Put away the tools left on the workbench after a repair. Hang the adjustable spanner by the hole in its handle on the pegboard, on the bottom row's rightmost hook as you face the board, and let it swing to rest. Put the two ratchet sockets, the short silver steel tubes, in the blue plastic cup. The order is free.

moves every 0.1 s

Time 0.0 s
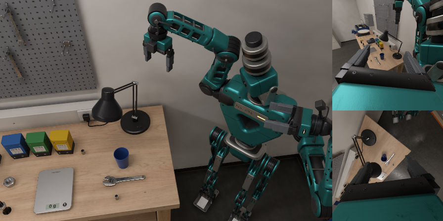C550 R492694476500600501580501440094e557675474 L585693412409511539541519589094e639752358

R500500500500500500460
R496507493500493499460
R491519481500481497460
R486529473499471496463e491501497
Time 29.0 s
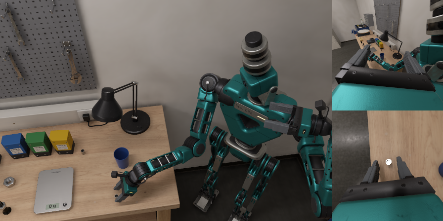C550 R441827401443581487478500598049e532797448 L584693412409511539541519589094e639752358

R494519499
R495513500
R497507500
R500502500
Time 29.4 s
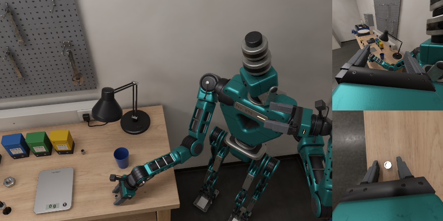C550 R439833400443581487478501598049e530797449 L584693412409511539541519589094e639752358

hold
R501500500500500500460
R500500500500500499460
R500500500500500500460
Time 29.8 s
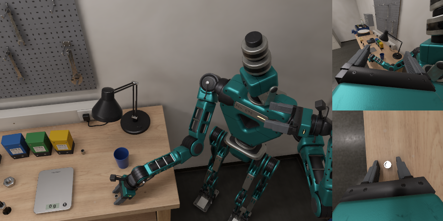C550 R439833401444581487478501598042e530797449 L585693412409511539541519589094e639752358

R500499500500500500460
R500500500500500500466
hold
hold
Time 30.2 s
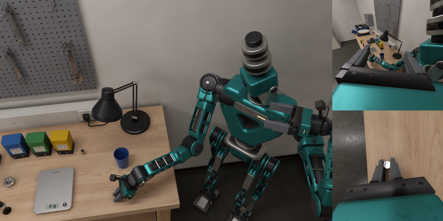C550 R439833400443581487478501598018e530797449 L585693412409511539541519589094e639752358

hold
hold
hold
hold
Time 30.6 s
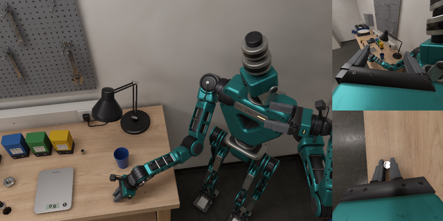C550 R439833400443581487478501598018e530797449 L585693412409511539541519589094e639752358

R501489501500501500500
R502477504500502500500
R503465509500506500500e501495494
R504459515500511499500
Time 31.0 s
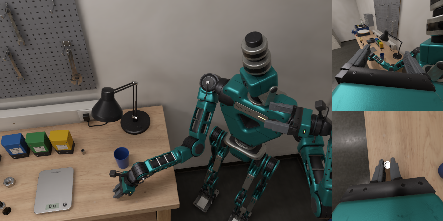C550 R440827402443581488481501598018e531796448 L585693412409511539541519589094e639752358

R504457519500514499500
R504461522500515499500e494494497
R505469525500517499500e492498501
R505478527500518499500
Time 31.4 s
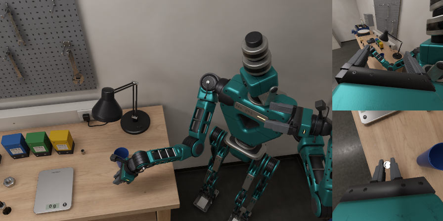C550 R442808412443582501505502600018e530793446 L585693412409511539541519589094e639752358

R505485528501518499500
R506490529501518499500
R506493530500518499500
R506495530500517499500
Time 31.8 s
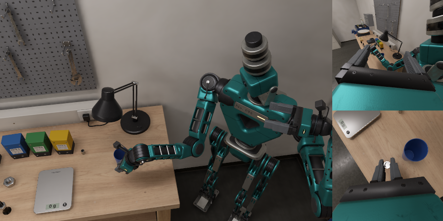C550 R444803423446583515529501596018e530793445 L585693412409511539541519589094e639752358

R507496531500515499500
R508498532500513499500e501508506
R509501534501510500500e502511509
R508502532501508500500
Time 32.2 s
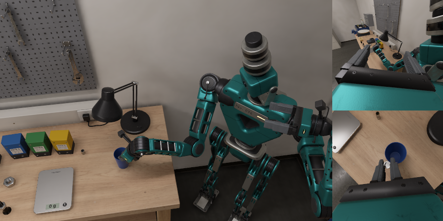C550 R448802439451583527550501587018e531796447 L585693412409511539541519589094e639752358

R505502520500505499500
hold
hold
hold
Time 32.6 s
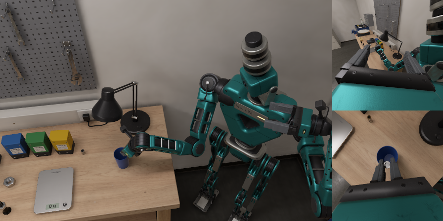C550 R449802445453584529554501584018e532797448 L585693412409511539541519589094e639752358

hold
R500500500
hold
hold
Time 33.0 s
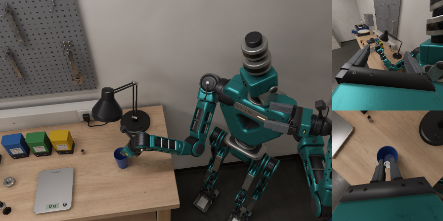C550 R449802445453584529554501584018e532797449 L585693412409511539541519589094e639752358

hold
hold
hold
hold
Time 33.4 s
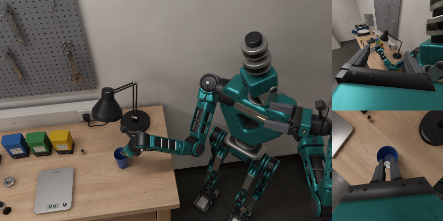C550 R449802445453584529554501584018e532797449 L585693412409511539541519589094e639752358

hold
hold
hold
R494508503497501496500
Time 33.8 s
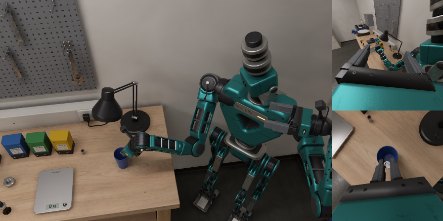C550 R449803445454584529554501584018e532797449 L585693412409511539541519589094e639752358

R488516506495501492500
R487519507494500491500
R490519506493500491500
R494519505493500491500
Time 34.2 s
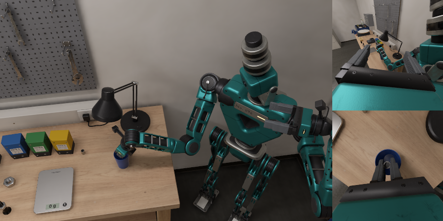C550 R444811447467592521555501584018e526795449 L585693412409511539541519589094e639752358

R496518503494500491500
R498517502495500493500
R499516501496500494500
R499515501497500495500
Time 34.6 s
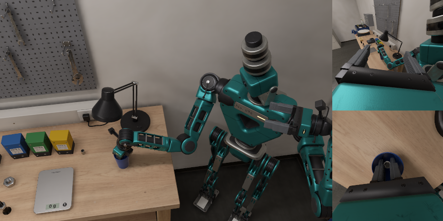C550 R443819448478596514555501584018e522794450 L585693412409511539541519589094e639752358

R499514501497500496500
R499515501497500496500
R499514501497500496500e497496498
R499508500498500497500e499495496
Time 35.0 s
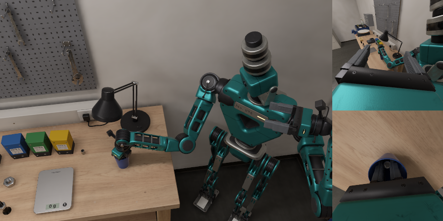C550 R443825449484598509555501584018e521793450 L585693412409511539541519589094e639752358

hold
hold
R500500500
R500501500500500500515
R500500500500500500505
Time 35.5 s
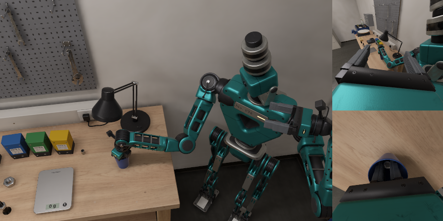C550 R443825449484598509555501584020e521793450 L585693412409511539541519589094e639752358

hold
hold
R500498500
R501489500502500504500
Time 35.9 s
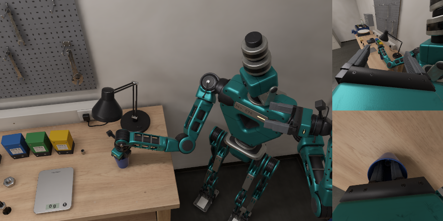C550 R443824449483598510555501584022e521793450 L584693412409511539541519589094e639752358

R501478499505500507500
R502473499506500508500
R503473499506500509500
R504475497507500511500
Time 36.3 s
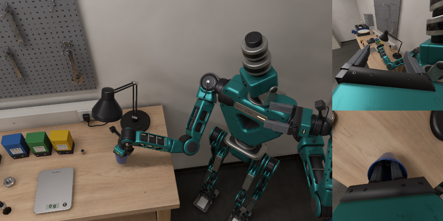C550 R444814448472594517555501584022e525792447 L584693412409511539541519589094e639752358

R506475494508500512500
R510475492509500513500
R509476489510500513528e516506499
R493477482513495512500e500501501
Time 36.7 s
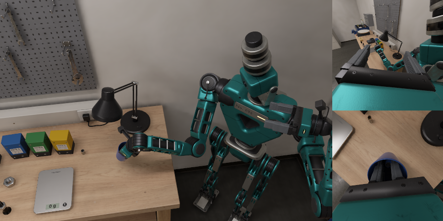C550 R447802444452582531553500585022e532794446 L585693412409511539541519589094e639752358

R472480476516489511500
R455491486514488509500
R447503501510489507500
R447514514505491505500
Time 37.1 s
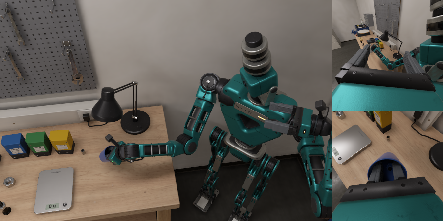C550 R427800440436568536539489591028e523792448 L585693412409511539541519589094e639752358

R451520522500493502500
R454524527497495500500e473502522
R457524529495496499500e473500524
R460526531493496498500
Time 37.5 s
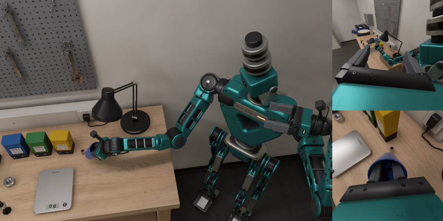C550 R407810451434570528533493594028e510792457 L584693412409511539541519589094e639752358

R463525531492495497500
R469520528492494495500
R476514524493494495500
R487507514496497497500
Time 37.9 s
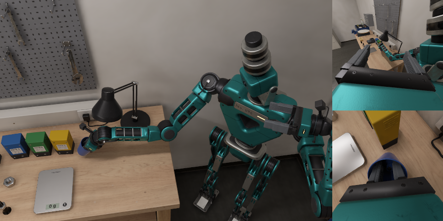C550 R394818462438576516525500597029e500789466 L585693413409511539541519589094e639752358

R497503505498499499500
R500500500
hold
hold
hold
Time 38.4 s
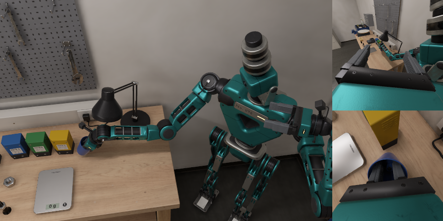C550 R394818462438577515525501597029e499789467 L585693412409511539541519589094e639752358

hold
hold
hold
hold
hold
hold
hold
hold
hold
hold
hold
R500500500
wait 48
R503494500
R508488498500501500500
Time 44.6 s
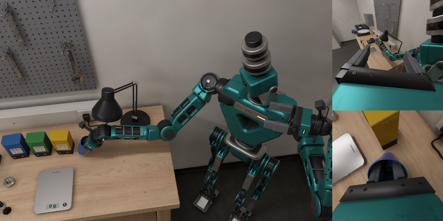C550 R395816462438577515525501597029e500789466 L584693412409511539541519589094e639752358

R521490489497505499500
R532496480495509499500e522510483
R536498476496511498500e522508482
R536498475498511495500
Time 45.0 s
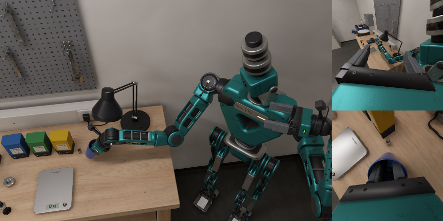C550 R409814454442579519537505593029e508792460 L584693412409511539541519589094e639752358

R537498477499510491500
R540501480499509488500
R542505485497508486500
R543509491494507484500
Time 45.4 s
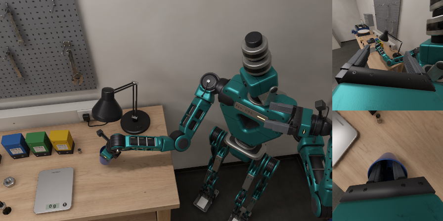C550 R427816446460589522549501587029e515790451 L585693412409511539541519589094e639752358

R540512496491505484500
R536514500490504484500e509503497
R530514504490503486500
R523513505492502489500
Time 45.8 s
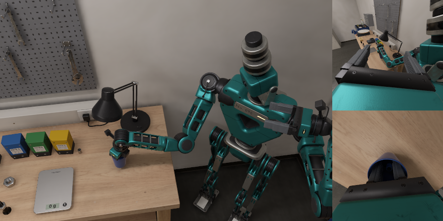C550 R440821447480597511554502584029e519791449 L585693412409511539541519589094e639752358

R513511503495501494500
R505509501
R501507500
R500505500
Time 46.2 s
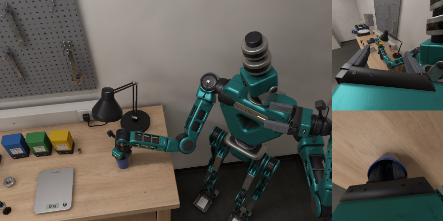C550 R444825448485599507555502584029e521792449 L585693412409511539541519589094e639752358

hold
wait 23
R500501500500500500490
R500501500500500500490
R500501500500500500490
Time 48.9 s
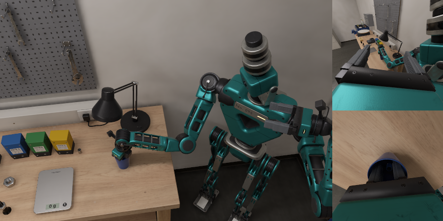C550 R444825448485599507555502584029e521792450 L585693412409511539541519589094e639752358

hold
R499500500500500500493
hold
hold
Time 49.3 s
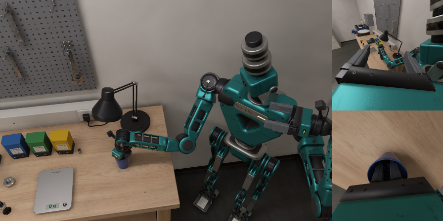C550 R443825448485599507555502584018e521792450 L585693412409511539541519589094e639752358

hold
R501494500502500502500
R502483500504500505500
R502476500506500508500
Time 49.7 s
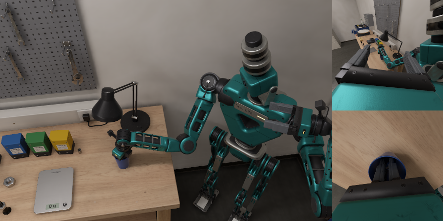C550 R444823448483598509555502584012e522792449 L584693412409511539541519589094e639752358

R503474499507500509500
R504475498508500510500
R505475497509500512500
R508474494509500513500e516507499
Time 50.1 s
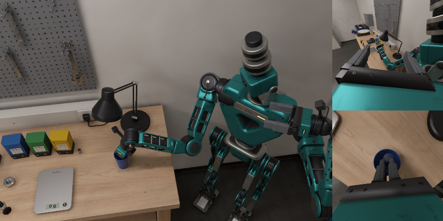C550 R445810447466592521554501584012e528793447 L584693412409511539541519589094e639752358

R511474491509500513500
R509481493507500510500
R504491496
hold
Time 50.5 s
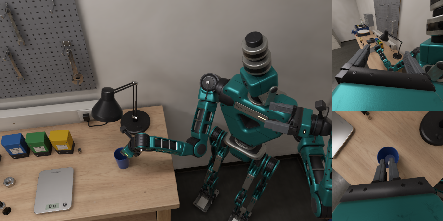C550 R449802444453583529554501584012e534795446 L585693412409511539541519589094e639752358

hold
hold
R490493490505496503537
R478488481511492506500
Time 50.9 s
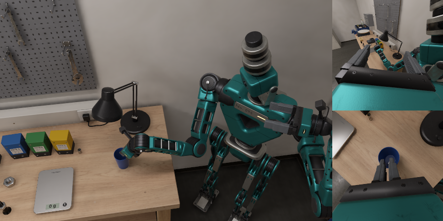C550 R447801442451582531552499585012e533794446 L585693413409511539541519589094e639752358

R464491483513490508500
R453498492512489508500
R450508506508490505500
R453517519504491502500e474504520
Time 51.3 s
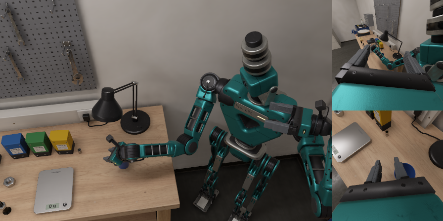C550 R429800439438570536540488591041e522792449 L585693412409511539541519589094e639752358

R458523527500493500500e476508523
R461525530498494500500
R462523531496493499500
R464520531495493498500
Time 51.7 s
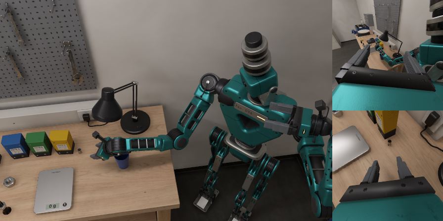C550 R411810451436571528530489595049e511794458 L585693412409511539541519589094e639752358

R463519531494492498500
R462518529493491497500
R464513523493491497500
R469507516493491498500
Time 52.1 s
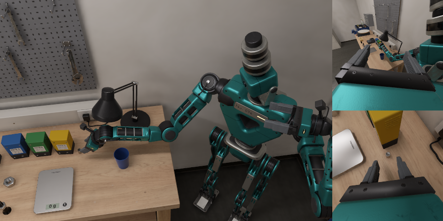C550 R394818463437576514518497598049e500790467 L585693413409511539541519589094e639752358

R482503509495494499500
hold
hold
hold
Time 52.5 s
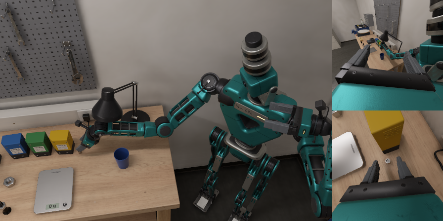C550 R390818465437577507512501599049e496787470 L585693412409511539541519589094e639752358

R497514500
R493527500
R492529500
R493523500
